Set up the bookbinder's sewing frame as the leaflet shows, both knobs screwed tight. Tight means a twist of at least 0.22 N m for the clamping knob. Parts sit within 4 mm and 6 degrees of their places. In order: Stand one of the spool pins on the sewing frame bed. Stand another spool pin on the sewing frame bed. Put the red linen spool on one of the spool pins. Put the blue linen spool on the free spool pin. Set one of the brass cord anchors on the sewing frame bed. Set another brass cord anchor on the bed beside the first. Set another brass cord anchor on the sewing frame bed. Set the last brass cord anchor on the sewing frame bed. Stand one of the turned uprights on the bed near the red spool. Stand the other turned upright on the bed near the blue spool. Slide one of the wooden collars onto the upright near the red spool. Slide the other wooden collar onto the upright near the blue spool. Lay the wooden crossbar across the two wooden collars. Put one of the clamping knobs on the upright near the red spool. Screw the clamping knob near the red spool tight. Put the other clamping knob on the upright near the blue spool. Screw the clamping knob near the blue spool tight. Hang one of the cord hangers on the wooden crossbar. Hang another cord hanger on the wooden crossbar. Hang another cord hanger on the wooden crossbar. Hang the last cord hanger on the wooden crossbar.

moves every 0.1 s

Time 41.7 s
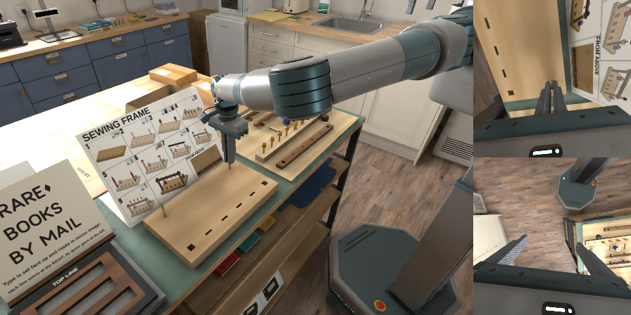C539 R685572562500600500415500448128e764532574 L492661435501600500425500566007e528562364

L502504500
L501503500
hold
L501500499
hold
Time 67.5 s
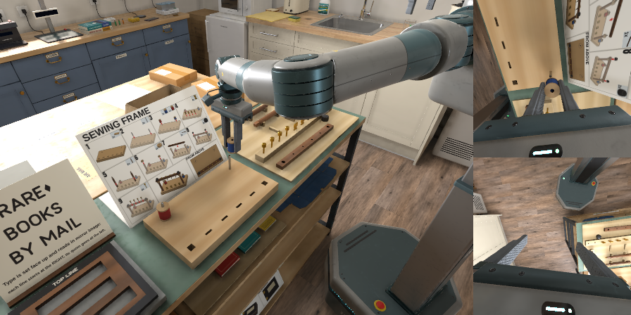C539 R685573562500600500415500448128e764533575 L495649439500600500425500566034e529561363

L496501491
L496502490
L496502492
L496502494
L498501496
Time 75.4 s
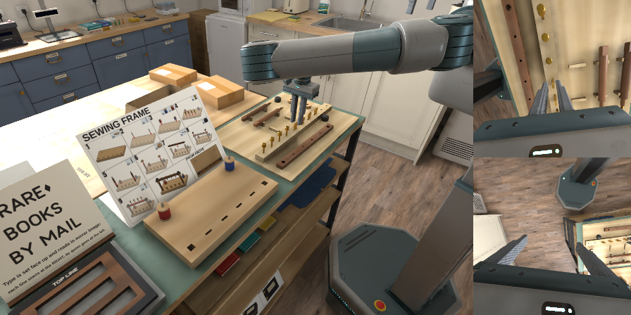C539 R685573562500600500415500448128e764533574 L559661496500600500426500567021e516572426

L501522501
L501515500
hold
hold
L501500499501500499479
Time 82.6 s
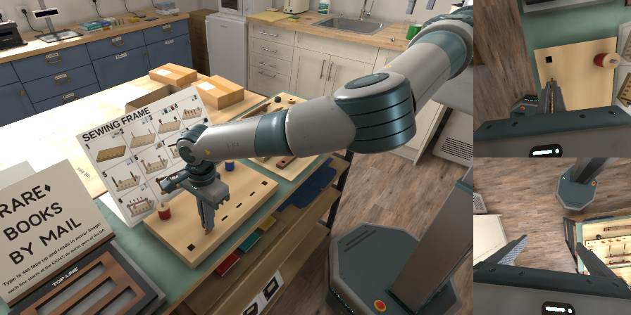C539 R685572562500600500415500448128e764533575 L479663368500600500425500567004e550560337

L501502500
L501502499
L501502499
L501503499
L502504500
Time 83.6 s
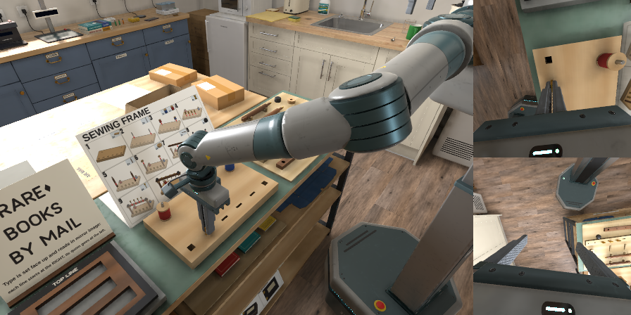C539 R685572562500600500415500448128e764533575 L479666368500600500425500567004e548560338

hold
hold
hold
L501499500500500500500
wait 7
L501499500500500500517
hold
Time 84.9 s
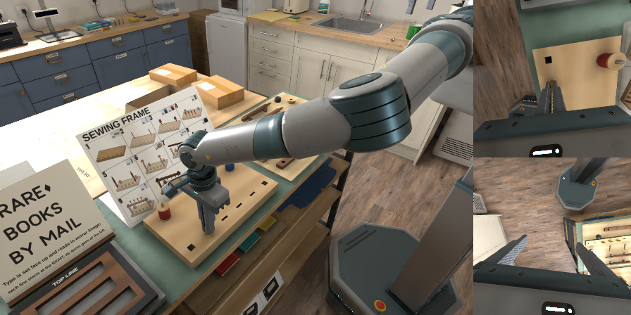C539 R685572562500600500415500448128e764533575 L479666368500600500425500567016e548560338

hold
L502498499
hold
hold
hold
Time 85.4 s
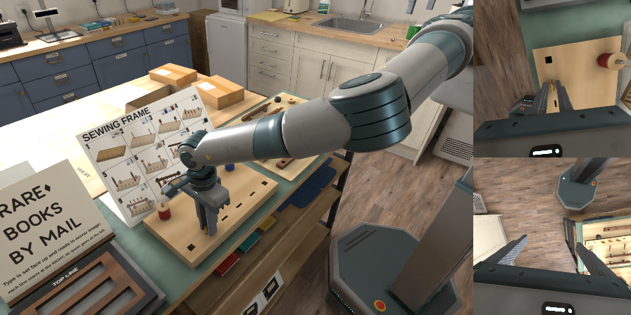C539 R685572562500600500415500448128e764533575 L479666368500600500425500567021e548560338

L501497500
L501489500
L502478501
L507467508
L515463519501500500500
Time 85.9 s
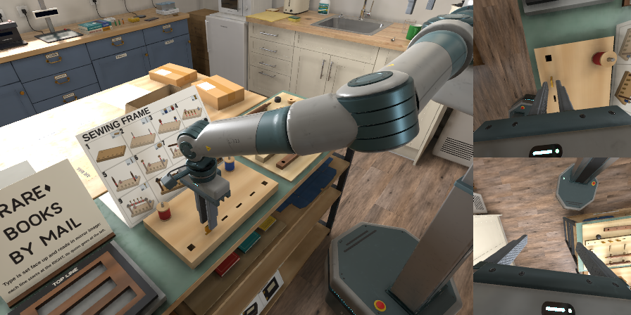C539 R685572562500600500415500448128e764533575 L480659370500600500425500567021e550559336

L525470534
L533481546e506497495
L537492554e499498501
L538497558e494501505
L538500559e489502509
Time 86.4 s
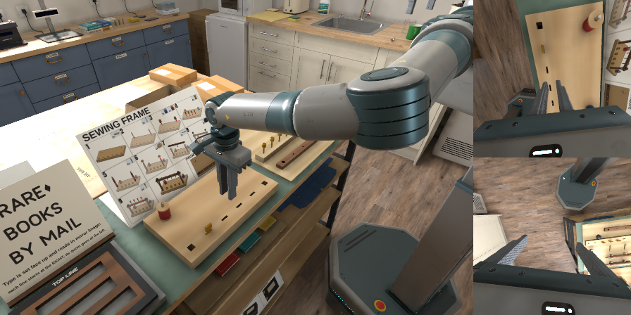C539 R685572562500600500415500448128e764533575 L494653391500600500425500567021e552557335

L538500559
L539500559
L540500558
L540500559
L539500559e473507528
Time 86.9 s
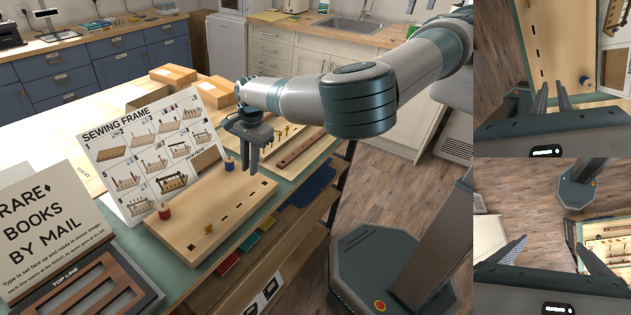C539 R685573562500600500415500448128e764532575 L510653416500600500425500566021e545557342

L539500559e472509532
L539500558
L539500557
L539501557
L539502557
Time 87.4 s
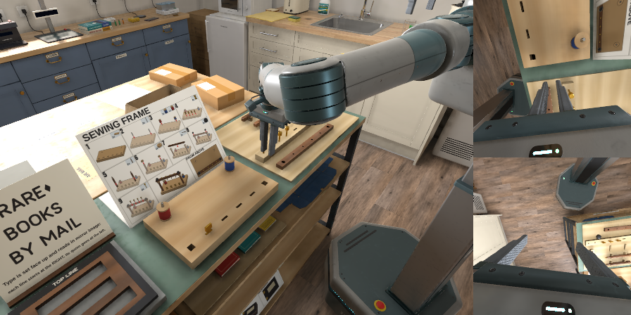C539 R685572562500600500415500448128e764533575 L526654441500600500425500566021e532561358

L539502558
L539501559
L539500559e472510568
L539500558e475507571
L540500558
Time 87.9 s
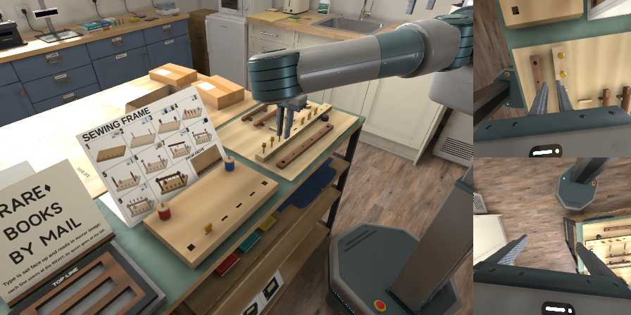C539 R685573562500600500415500448128e764533575 L543655467500600500425500566021e520565385

L539501557
L539501558
L539502558
L540503557
L538505554
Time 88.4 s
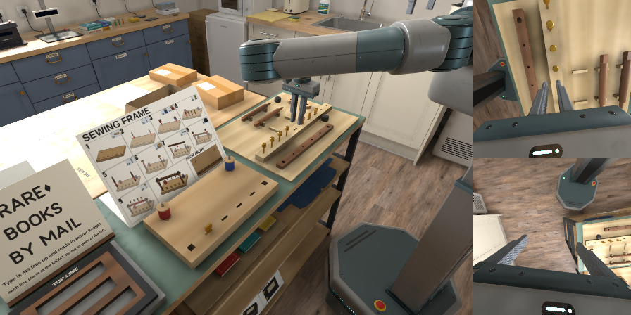C539 R685573562500600500415500448128e764533574 L560656492500600500425500567021e515569419

L534505549
L527505539
L520503528
L511502516
hold
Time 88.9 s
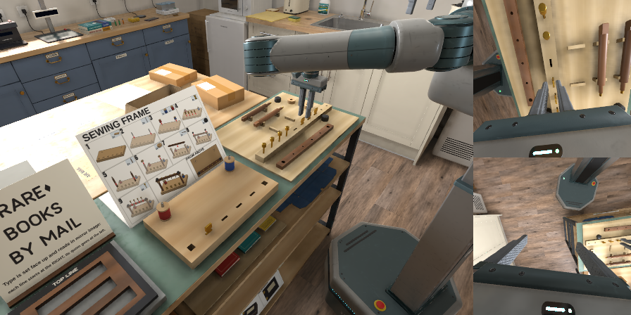C539 R685573562500600500415500448128e764533574 L569658506500600500425500566021e518573440

hold
hold
hold
hold
L501499499500501501500
hold
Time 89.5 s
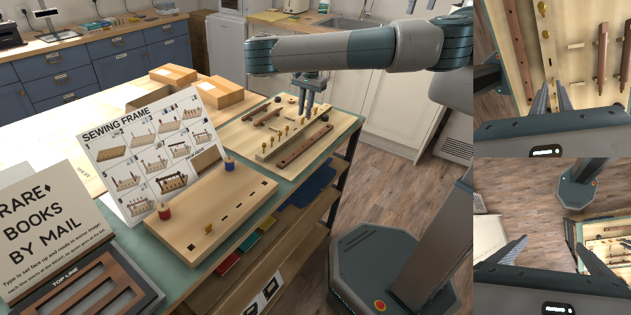C539 R685573562500600500415500448128e764533574 L569658506500600500425500567021e518573440

hold
hold
L500499499
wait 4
L499500498
hold
hold
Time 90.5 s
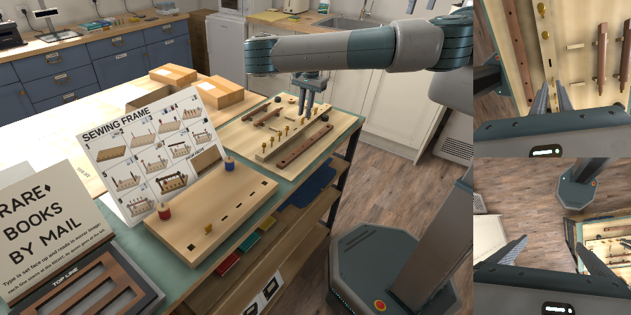C539 R685573562500600500415500448128e764533574 L569658506499600500426499567021e518573440

hold
hold
L500507499
L500516500500499499500e502505502
L500521500e503508503
L499520500
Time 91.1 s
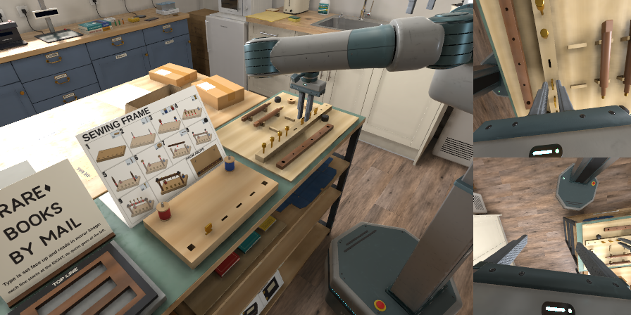C539 R685572562500600500415500448128e765532574 L569664506500600500425500567021e519575440

L500514499
hold
hold
L500499499500500500479
hold
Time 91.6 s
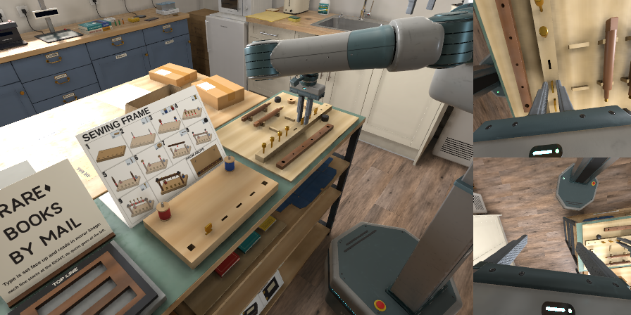C539 R685573562500600500415500448128e765532575 L568666506500600500425500567007e519576440

hold
hold
hold
hold
L501488499
L500476498
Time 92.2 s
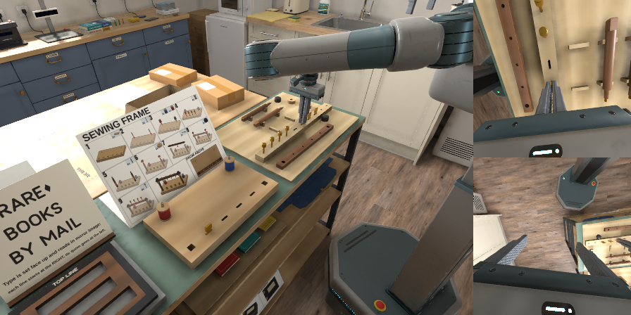C539 R685573562500600500415500448128e765532575 L568666506500600500425500567004e519576440

L496462492
L490457482
L481460467
L473469454
L467479444
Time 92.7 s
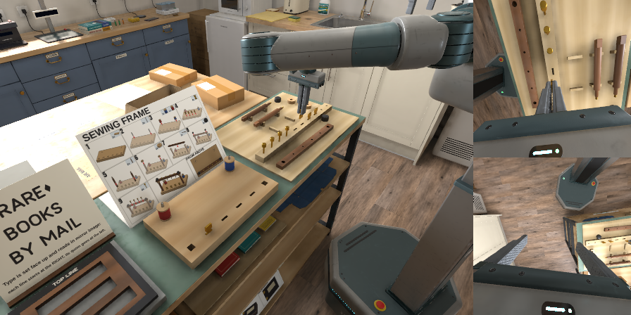C539 R685573562500600500415500448128e765532575 L563650497500600501425500567004e516568427

L465486441
L464492440
L464496441
L464499441
L465501440
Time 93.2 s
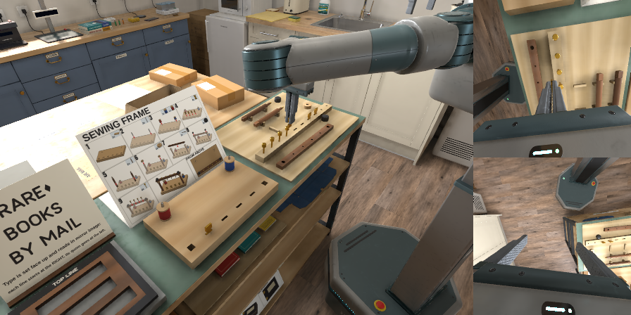C539 R685573562500600500415500448128e765532575 L547646472501600501425500567004e517564393

L465502440
L465503439
L464504440
L464505439
Re499501501 L464504441e532494447
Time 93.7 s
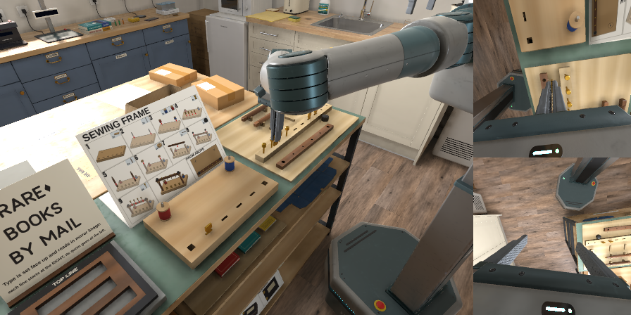C539 R685572562500600500415500448128e765532575 L531648446501600501425500567004e529560364

L464504440
L465504441500500501500
L465505440
L465505440
L464506440e526495472
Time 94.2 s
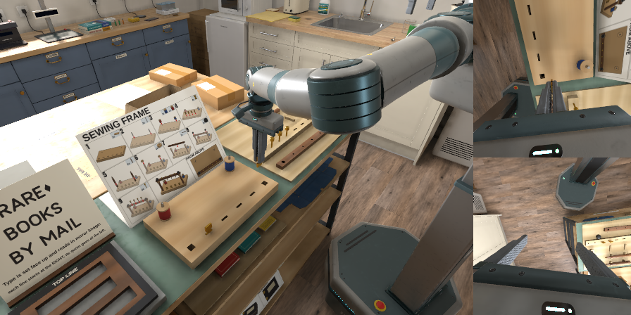C539 R685572562500600500415500448128e764532575 L515651421501600501425500567004e542557344

L464506440e523497477
L464505440e520498481
L464505440e517499484
L464505440e514498488
L466507443e509500492
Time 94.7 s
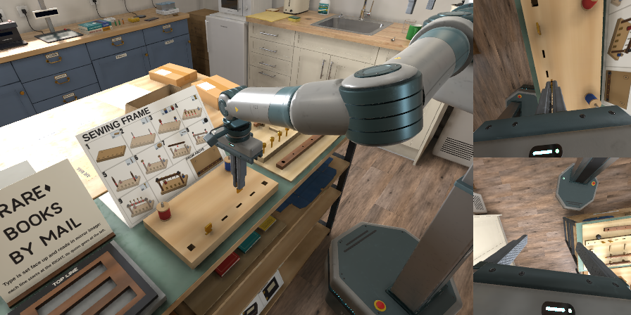C539 R685572562500600500415500448128e764532575 L500654398501600501426500567004e551556336

L470510448e506501495
L479513463
L488516477
L495511490
hold
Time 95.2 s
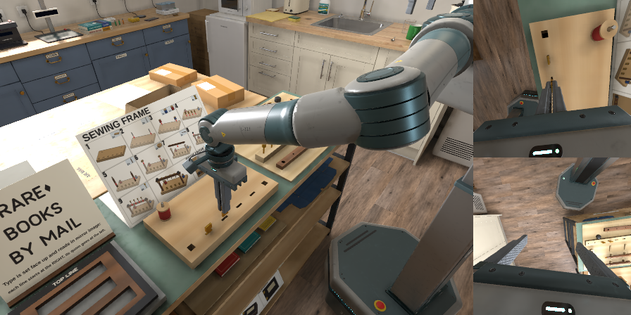C539 R685572562500600500415500448128e764532575 L489660380501600500425500567004e552557335

hold
hold
hold
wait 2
L502498501
hold
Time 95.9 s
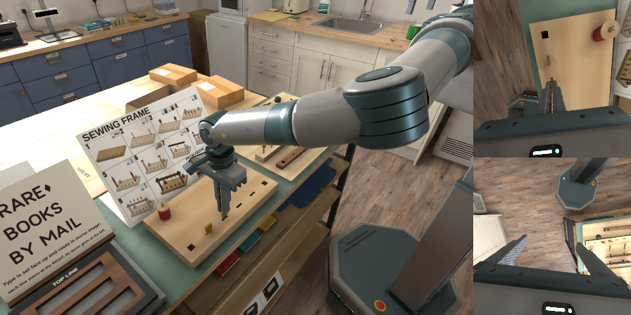C539 R685572562500600500415500448128e764532575 L489660380500600500425500567004e552557335

L502498501
hold
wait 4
L501501499
L500503499
L500503499
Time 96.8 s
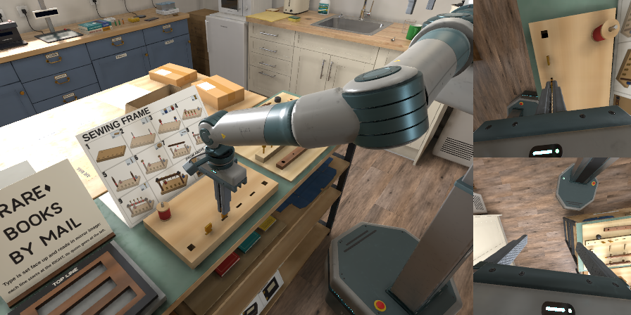C539 R685572562500600500415500448128e764532575 L489661380500600500425500567004e552557335

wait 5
L501499499
hold
hold
hold
hold
L502500499
L502501499
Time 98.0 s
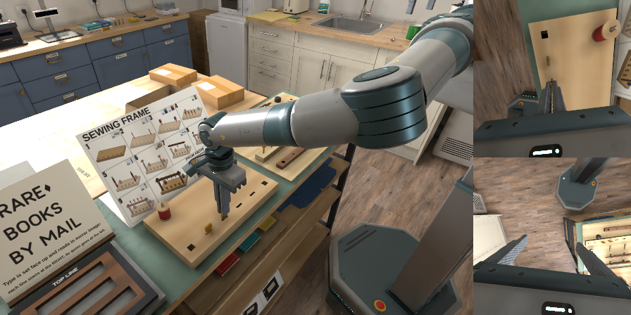C539 R685572562500600500415500448128e764532575 L489662380500600500425500567004e551557335

L501501499
L501501500
L501501500
L501502500
L501502500
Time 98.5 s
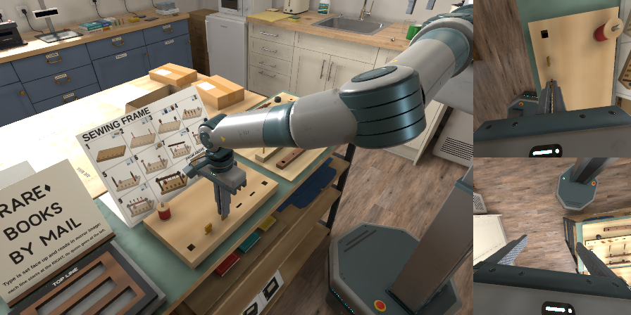C539 R685572562500600500415500448128e764532575 L489663380500600500425500567004e551557336

L501502500
L501503499
L501504499
L502504499
L502504500
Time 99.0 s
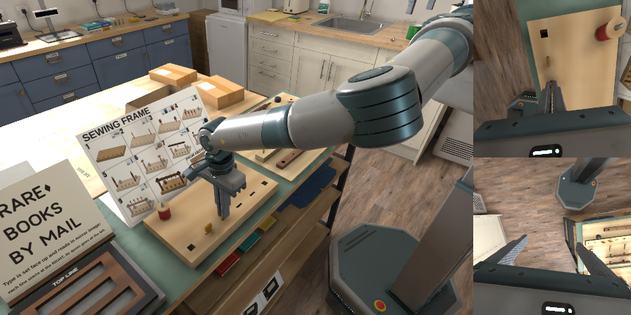C539 R685572562500600500415500448128e764532575 L489665380500600500425500567004e550557336

L501504500
L501503500
hold
hold
hold
L501499499500500500517
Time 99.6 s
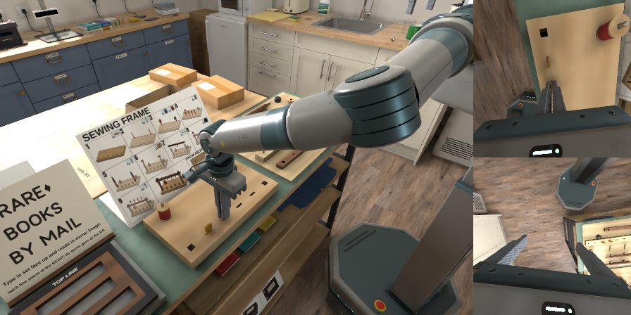C539 R685572562500600500415500448128e764532575 L489666380500600500425500567004e550557337

hold
hold
hold
L502499500
hold
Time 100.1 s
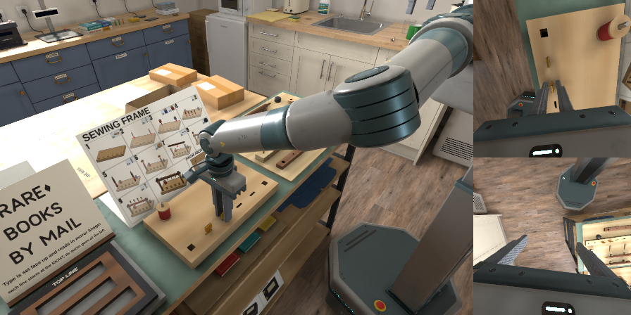C539 R685572562500600500415500448128e764532575 L489666380500600500425500567021e550558337

hold
hold
L501487500
L503475501
L508465509e510498491
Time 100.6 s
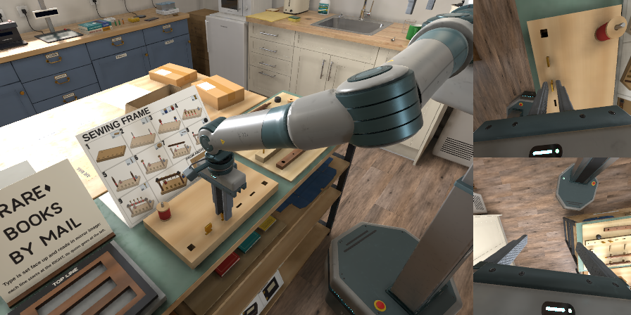C539 R685572562500600500415500448128e764532575 L489663380500600500425500567021e551557336

L515463519
L524470535
L532481547
L536492555
L538498557e484503514
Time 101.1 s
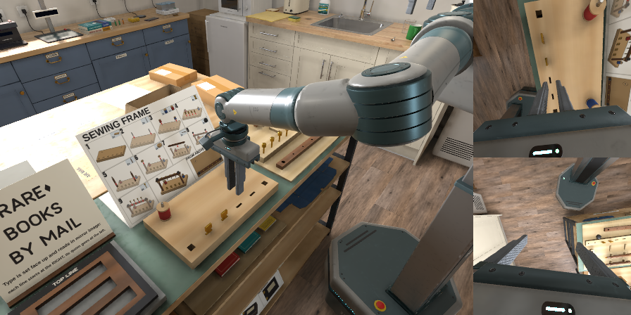C539 R685572562500600500415500448128e764532575 L499652395500600500425500567021e552555335

L539500557e481507517
L539500558
L539499558
L539500558
L539500558
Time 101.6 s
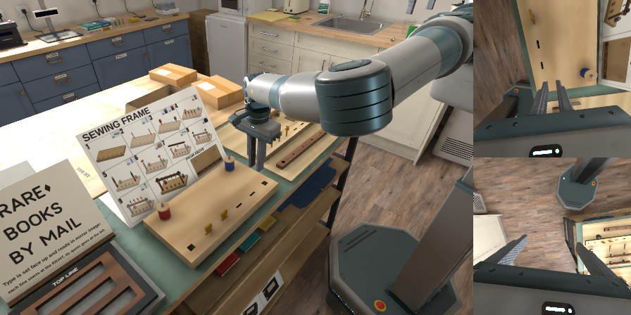C539 R685572562500600500415500448128e764532575 L515653420500600500425500567021e542557344

L539501558
L539501557
L539501557
L539500557
L539501557
